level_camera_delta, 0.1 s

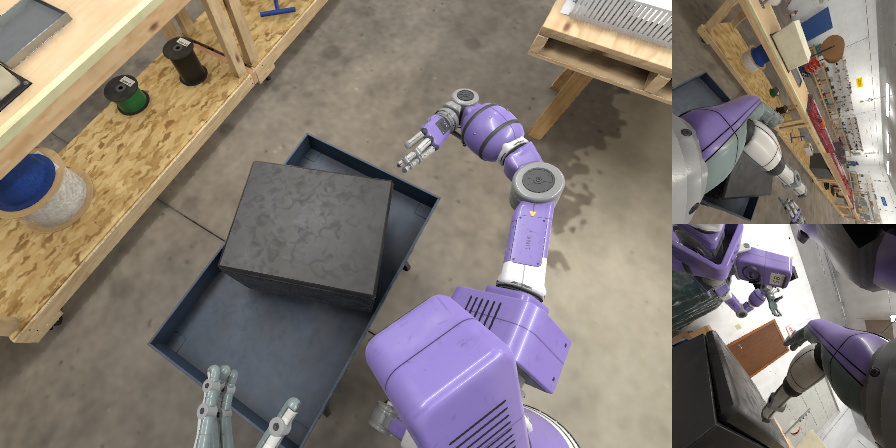R 126 712 440, -80 44 -42, -12 -79 -60, 96, tips 15 -13 123, 24 106 124, 7 106 125, -10 40 66. L -118 405 -37, 27 -1 96, 87 -43 -24, 96, tips 15 12 123, 21 -106 124, 4 -106 125, -13 -107 122. Camera 1762, -5 93 37, 100 6 0

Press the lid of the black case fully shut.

done
